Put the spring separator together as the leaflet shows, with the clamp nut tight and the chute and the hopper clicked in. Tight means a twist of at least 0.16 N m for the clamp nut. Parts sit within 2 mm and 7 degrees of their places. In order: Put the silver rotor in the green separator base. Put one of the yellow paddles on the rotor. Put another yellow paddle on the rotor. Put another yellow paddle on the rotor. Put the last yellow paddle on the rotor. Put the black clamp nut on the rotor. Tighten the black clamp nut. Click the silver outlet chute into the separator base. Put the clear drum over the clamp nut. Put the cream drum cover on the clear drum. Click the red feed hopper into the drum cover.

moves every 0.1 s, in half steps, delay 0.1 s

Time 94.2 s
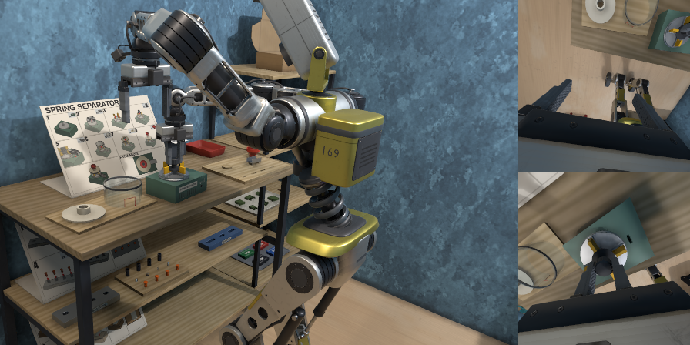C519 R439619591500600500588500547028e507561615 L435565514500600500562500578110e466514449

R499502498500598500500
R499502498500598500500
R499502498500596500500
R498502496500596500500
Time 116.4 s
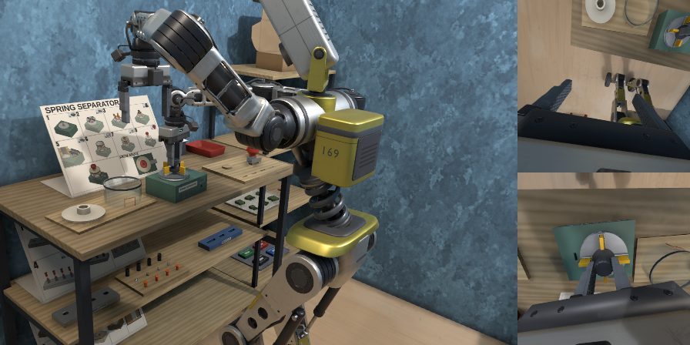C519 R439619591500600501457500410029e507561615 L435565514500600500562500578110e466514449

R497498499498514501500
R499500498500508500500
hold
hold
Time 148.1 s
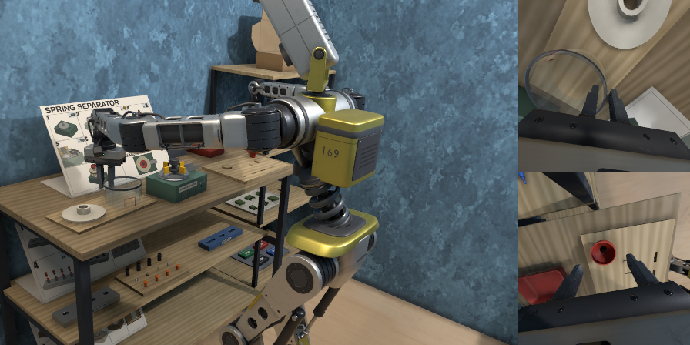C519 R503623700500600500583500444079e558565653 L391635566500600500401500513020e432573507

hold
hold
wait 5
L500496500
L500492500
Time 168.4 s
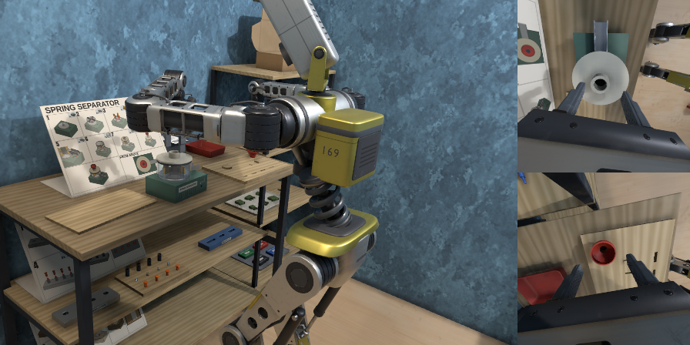C519 R503623700500600500583500444079e558564653 L440604586503600505573501432065e432562513

L514498451517476484500
L514500446519476483505
L509506450520476487500
L507510460521476489503
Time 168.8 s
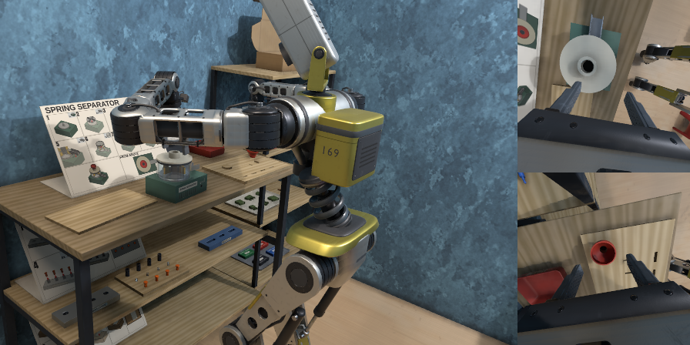C519 R503623700500600499583500444079e558564653 L442604576512597521585502447078e430566494

L506510473522478491500
L505510481521478493503e507510431
L504512483522478495500
L502512484524478494503
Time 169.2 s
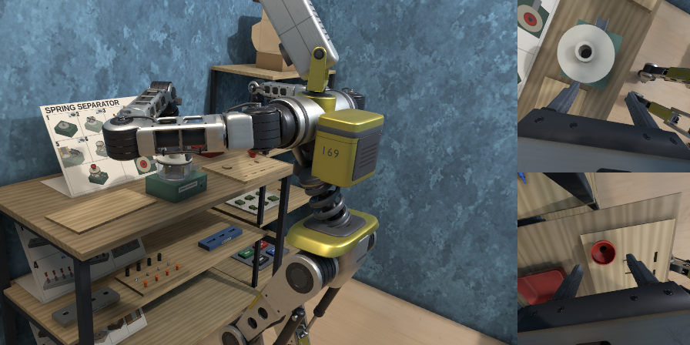C519 R503623700500600499583500444079e558565653 L443606571512592537592504461084e431569482

L503514481524478494500
L502516480524478496500
L502516480524478496500
L501516478524476496505
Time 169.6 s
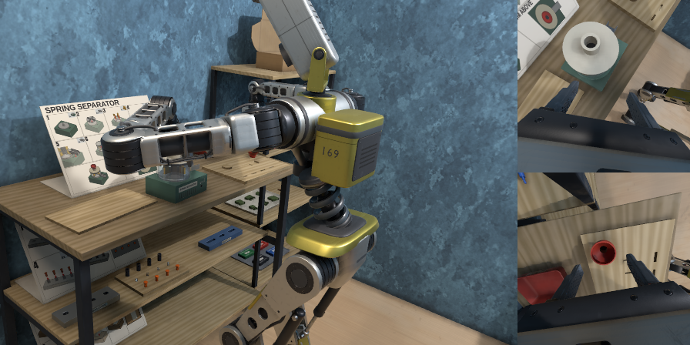C519 R503622700500600500583500444079e558565653 L444610566506582557598506480087e436572463

L501516478524476494500
L500516476524478494503
L500516476524478496500
L502516475524478496503
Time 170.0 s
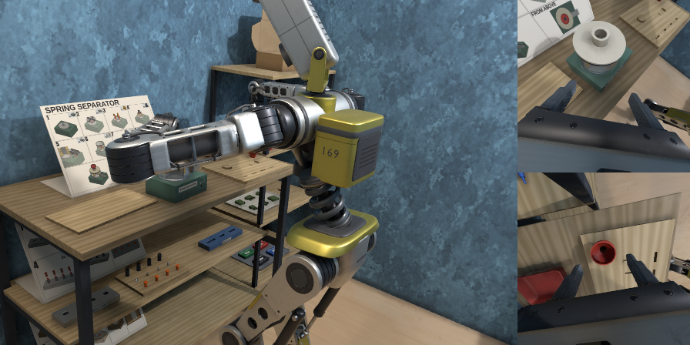C519 R503623700500600499583500444079e558565653 L444613561498570571600505499095e444571450

L503514477522478495500
L502512480520480496500
L500510485516486497500
L500508489510492498500
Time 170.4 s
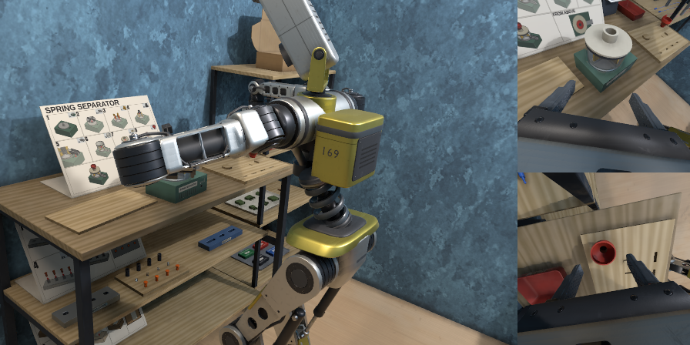C519 R503623700500600499583500444079e558565653 L445616557489560579599501512098e449569443

L500504496504496498500
L500502500502498499500
L500500500
hold
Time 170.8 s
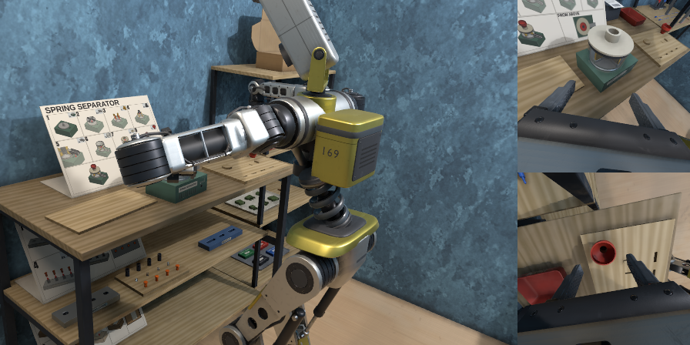C519 R503623700500600500583500444079e558565653 L445616556488557581599500515098e450568441

R500502500
R500512500
R501524502500500500497
R502538504500500500507
R502548504
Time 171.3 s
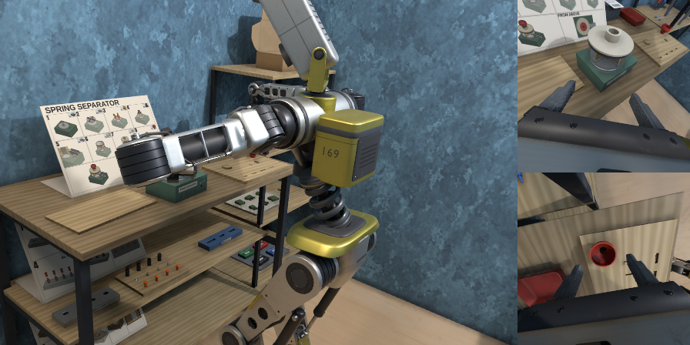C519 R504625700500600499583500444076e558566653 L445616556488557581599500515098e450568441

R503548501500500500497
R502538499
R500526500
R500516500
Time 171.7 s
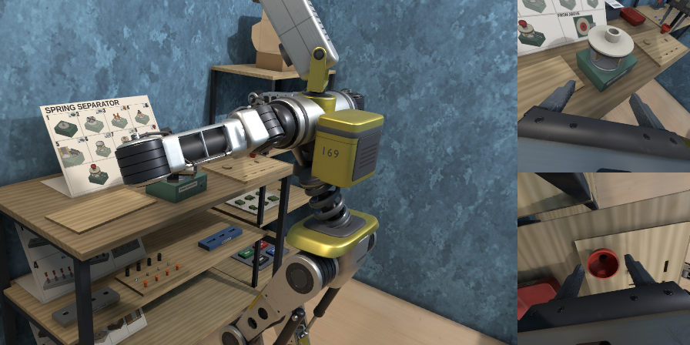C519 R504635700500600499583500444073e557570652 L445616556488557581599500515098e450568441

R500508500
hold
hold
R500500500500500500460
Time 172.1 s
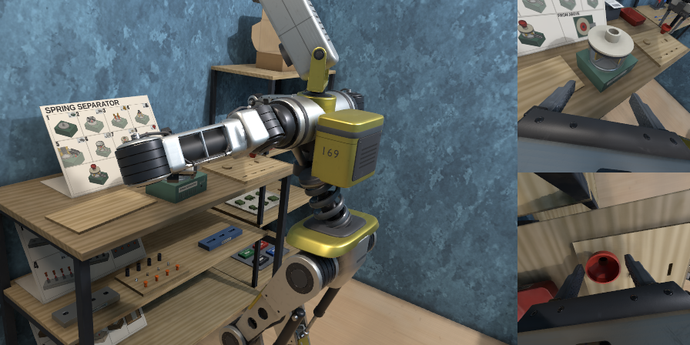C519 R504637700500600499583500444073e556571652 L445616556488557581599500515098e450568441

R500500500500500500460
R500498500500500500460
R500500500500500500490
R502500499500500500490
R500500500500500500490
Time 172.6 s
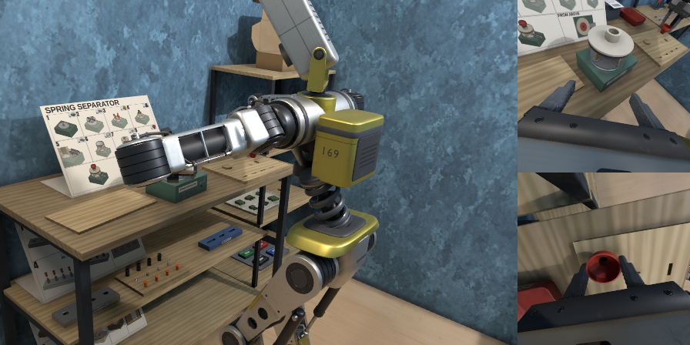C519 R504637700500600500583500444053e557571652 L445616556488557581599500515098e450568441

hold
hold
hold
hold
R500486500
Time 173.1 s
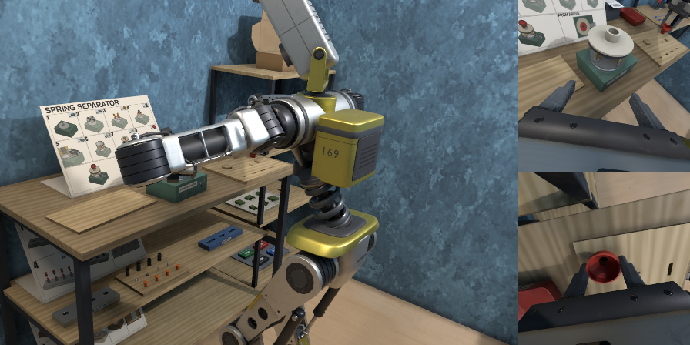C519 R504637700500600500583500444053e556571652 L445616556488557581599500515098e450568441

R500472500
R497448493
R489432481
R478432459
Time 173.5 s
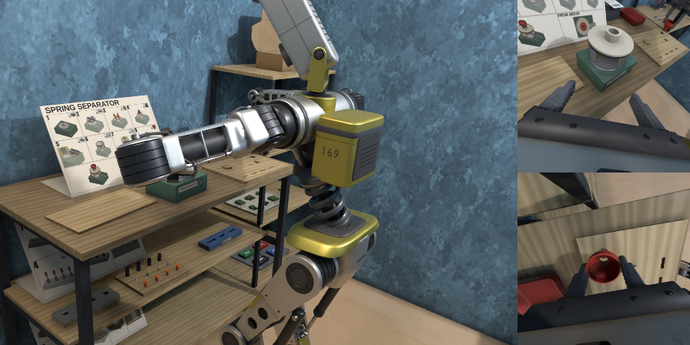C519 R503627699500600500583500444053e559566653 L445616556488557581599500515098e450568441

R470444441e517470504
R465450430
R465452428
R462456427
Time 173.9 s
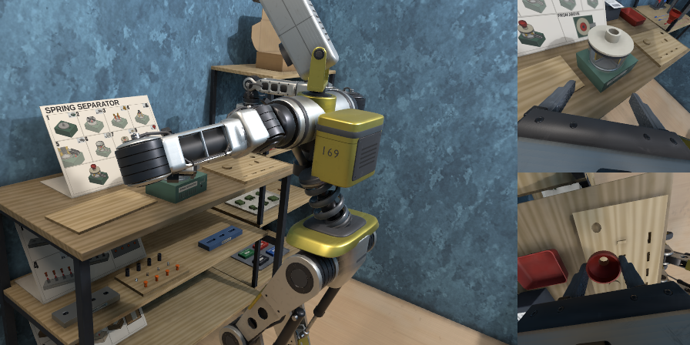C519 R497616686500600500583500444053e561562654 L445616556488557581599500515098e450568441

R461458425
R460464423
R460468423
R457476421
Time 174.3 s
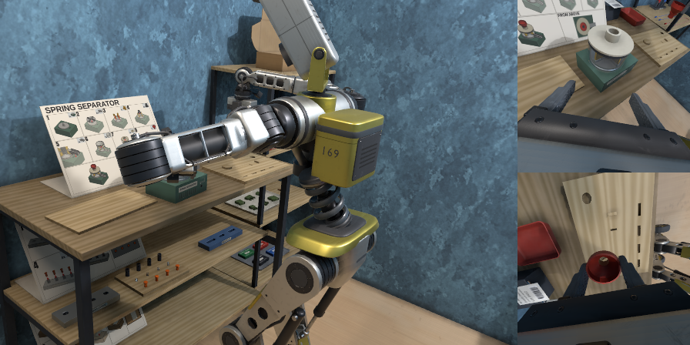C519 R488608670500600500583500443053e559559653 L445616556488557581599500515098e450568441

R453484420
R451488421
R452488423
R452486423
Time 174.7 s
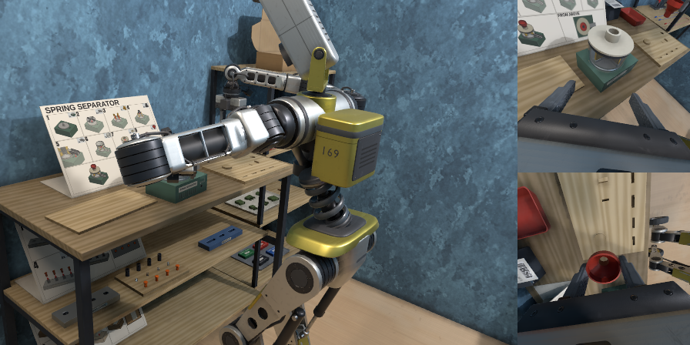C519 R478604653500600500583500443053e551557651 L445616556488557581599500515098e450568441

R453486422
R454486424
R453486427
R452488425
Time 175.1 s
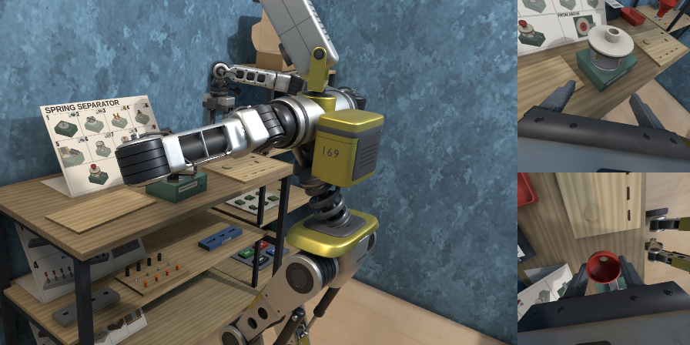C519 R467601634500600500583500444053e537555645 L445616556488557581599500515098e450568441

R452488423
R453488427e447484462
R457490429
R462494436
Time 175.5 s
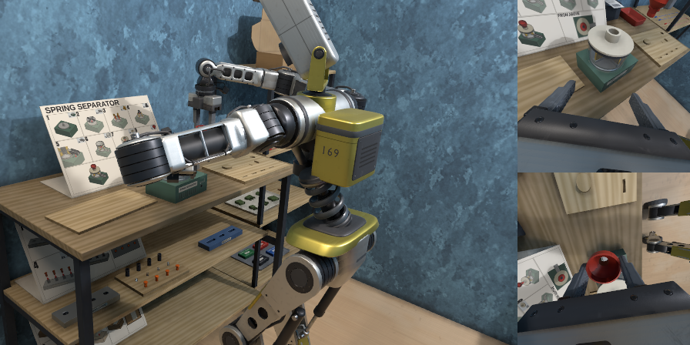C519 R456598618500600500583500444053e525552637 L445616556488557581599500515098e450567441

R464498442
R465500445
R465502445
R464506446
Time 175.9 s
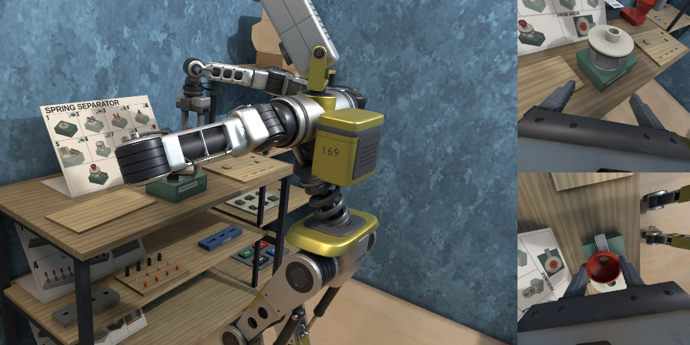C519 R449598605500600499583500444053e517552628 L445616556488557581599500515098e450568442

R464508446
R464506448
R468504451
R477502462
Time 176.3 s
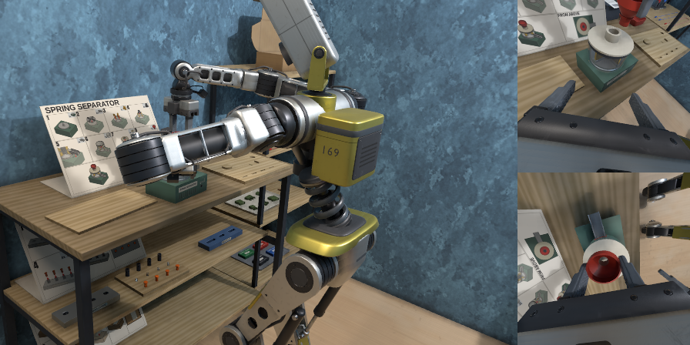C519 R441599594500600499583499444053e509552617 L445616556488557581599500515098e450568442

R485502476
R492500491
R497500497
hold
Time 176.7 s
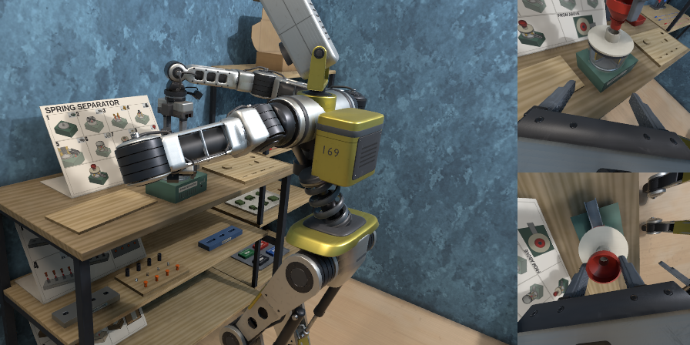C519 R439600591500600500583500444053e507552614 L445616556488557581599500515098e450568441

hold
R501504502
R501506502
R501508502
R500508500
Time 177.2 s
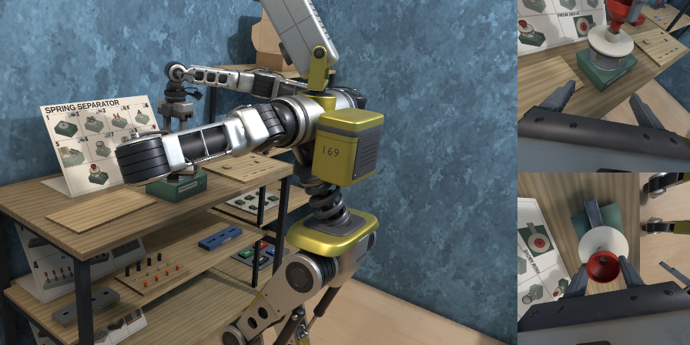C519 R439600591500600499583500444053e507552614 L445616556488557581599500515098e450568441

R500508500
R500508500
R500508500
R498508501
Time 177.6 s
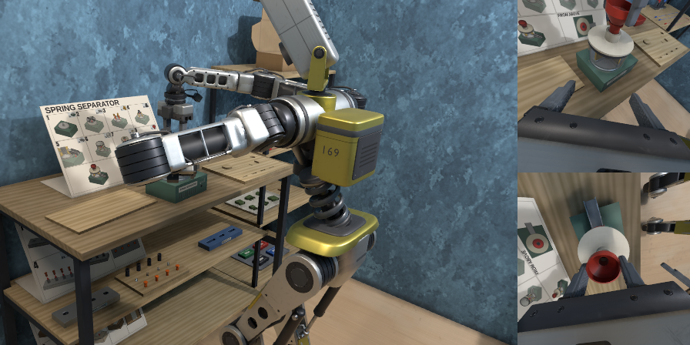C519 R439602591500600499583500444053e507554614 L445616556488557581599500515098e450568441

R498508501
R500508500
hold
hold
